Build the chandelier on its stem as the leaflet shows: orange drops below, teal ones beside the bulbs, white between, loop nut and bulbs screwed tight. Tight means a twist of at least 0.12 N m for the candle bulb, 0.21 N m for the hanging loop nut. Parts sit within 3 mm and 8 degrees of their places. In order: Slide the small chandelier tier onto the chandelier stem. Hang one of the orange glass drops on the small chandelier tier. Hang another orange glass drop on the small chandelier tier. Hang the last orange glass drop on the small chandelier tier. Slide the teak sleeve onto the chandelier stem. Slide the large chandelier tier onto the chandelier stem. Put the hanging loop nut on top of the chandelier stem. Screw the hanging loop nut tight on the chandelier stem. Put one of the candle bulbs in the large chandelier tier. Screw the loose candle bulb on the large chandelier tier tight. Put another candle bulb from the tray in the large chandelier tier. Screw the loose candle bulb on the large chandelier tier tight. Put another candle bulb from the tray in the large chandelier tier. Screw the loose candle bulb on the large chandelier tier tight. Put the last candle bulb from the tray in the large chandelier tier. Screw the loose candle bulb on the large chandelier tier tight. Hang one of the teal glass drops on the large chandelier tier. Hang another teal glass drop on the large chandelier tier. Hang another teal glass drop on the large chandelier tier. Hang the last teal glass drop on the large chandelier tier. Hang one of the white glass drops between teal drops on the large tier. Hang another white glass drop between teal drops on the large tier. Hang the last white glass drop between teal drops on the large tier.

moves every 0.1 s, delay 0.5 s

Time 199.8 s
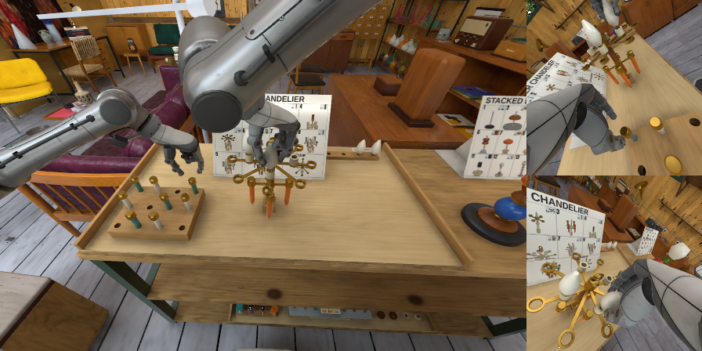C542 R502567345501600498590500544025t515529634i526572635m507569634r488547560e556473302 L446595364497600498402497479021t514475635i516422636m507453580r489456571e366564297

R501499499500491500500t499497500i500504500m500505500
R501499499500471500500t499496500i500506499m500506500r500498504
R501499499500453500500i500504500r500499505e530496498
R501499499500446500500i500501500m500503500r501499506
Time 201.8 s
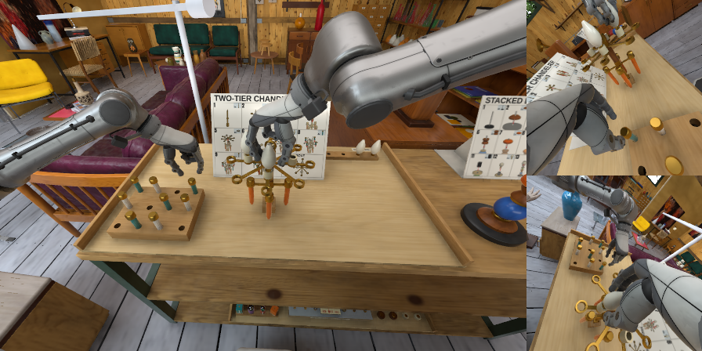C542 R504567336503600504408501539038t514524634i526578635m507578636r489543571e609496304 L446595364498600498402497479021t514475635i516422636m507453580r489456571e366564297

R500499498499469500500t502510500i500490500m500489500
Rt500501499i500501500m500499499
Rt501510497i499499499m500497497r500500499
Rt502519495i499495498m500494496r500500497
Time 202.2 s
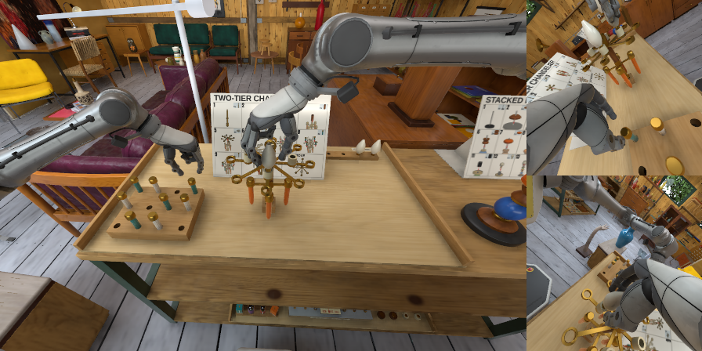C542 R507567337500600505402501478037t514524634i526578635m507578635r489543571e608513314 L446595364497600498402497479021t514475635i516422636m507453580r489456571e365564297

Rt502521494i499491497m500490496
R501499499500505500500t501519494r500500497
R501499498500523500500t501520494i498489497m499488496r500500497
R501499498500542500500t501518495i498491498m499489497r500500497e527478478
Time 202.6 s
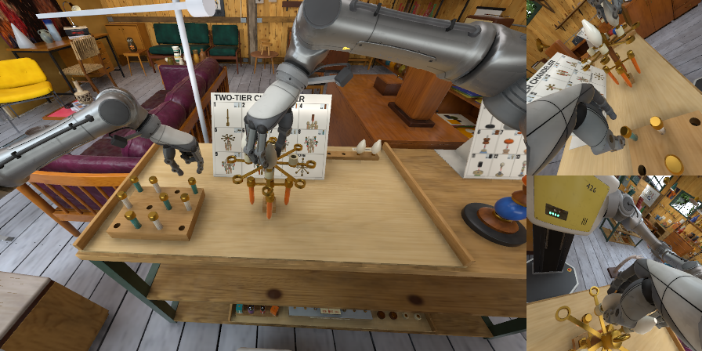C542 R509567338497600503423500436028t515527635i526571636m507572636r489543571e600521322 L446595364498600498402497479021t514475635i516422636m507453580r489456571e366564297

R502499498500550500500t501520494i498490497m499488496r500500497
R502499498501551501500t501520494m500489496r500501497
R501500499501548501500t501520494r500501497e510457470
R501500498501545501500t501521494i499491498r500501497
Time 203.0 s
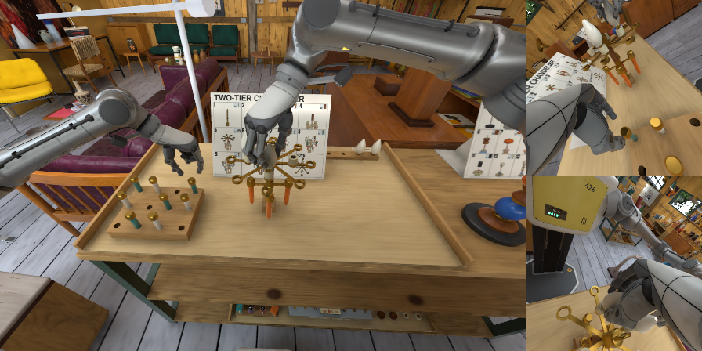C542 R509567338497600503421500438026t515530634i526572635m507573635r489544568e600521322 L446595364497600498402497479021t514475635i516422636m507453580r489456571e365564297

R501500498501544501500t501521494r500501498
R501500498501544501500t501520494
R501500499501546500500t501520494r500502499
R501500499501549500500t501520494e473485507
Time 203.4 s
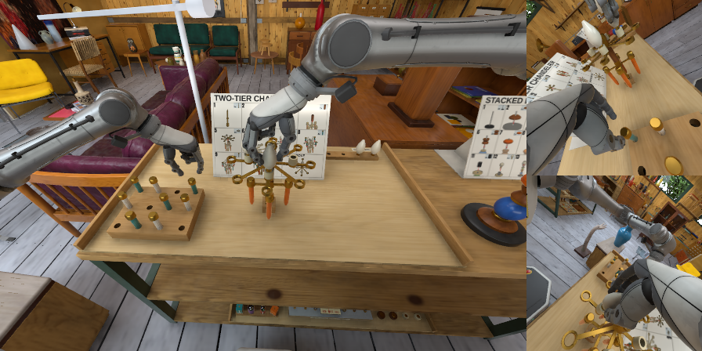C542 R506567336501600503400501501026t515529634i525571635m506572635r489544564e610509311 L446595364497600498402497479021t514475635i516422636m507453580r489456571e365564297

R500500499501551500500t501520494
R500500499501552500500t501520494e452476509
R500500499500552499500t501520494
R500500499500552499500t501520494
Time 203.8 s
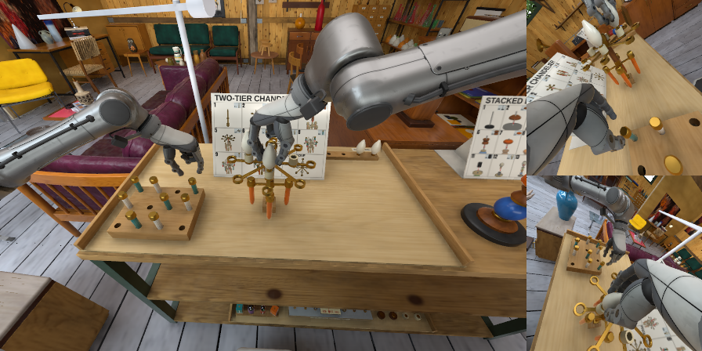C542 R502567337503600502427500569026t515529634i526571635m506572635r489545561e607495304 L446595364498600498402497479021t514475635i516422636m507453580r489456571e365564297

R500500499501552499500t500520494e439480501
R501500498501552498500t500520494e437479495
R501500498500547498500t500512497i499495499m500494498e445485494
R501500498500534499500t500501500i500499500m500499500
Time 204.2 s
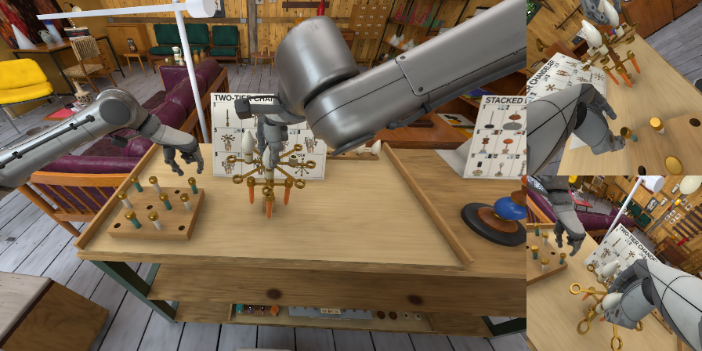C542 R499567340503600500494500600026t515529634i526571635m507572635r489547560e589485307 L446595364497600498402497479021t514475635i516422636m507453580r489456571e365564297

R502500499500521499500t500499500i500501500m500501500
hold
Rt500500499i500501500m500501500
Ri500501500m500501500
